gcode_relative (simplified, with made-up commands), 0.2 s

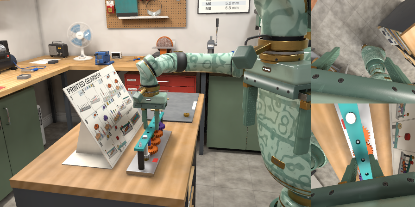R 517 -236 101, 0 -1 -100, 84 -55 0, 30. L 486 305 295, 0 0 -100, 0 -100 0, 110. Base. Camera 811 645 490, -32 -90 -31, -94 34 -3

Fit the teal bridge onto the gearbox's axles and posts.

T1 G91 G1 X-2.4 Y-0.2 Z0.2 A-0.1 B-0.2 C-0.2 S19.3
